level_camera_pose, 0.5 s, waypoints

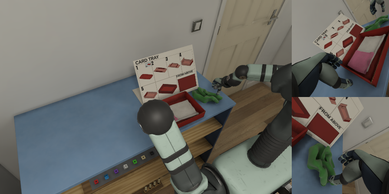R 429 808 869, -1 100 6, -9 -6 99, 52, tips 13 8 105, 18 73 105, 3 73 105, -11 73 102. L 52 758 620, 13 98 18, 7 17 -98, 52, tips 12 -6 104, 18 -72 105, 3 -72 106, -11 -72 102. Base. Camera 911, 0 71 71, 100 0 0
R607702467499600506491494599052t500500500i500500500m500500500r500500500 L513690405513598518507517402052t500500500i500500500m500500500r500500500 B500500500

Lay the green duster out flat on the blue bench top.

R611708464500600503523497597047t500503500i500496500m500496500r500496500 L513690405513597518507517402053
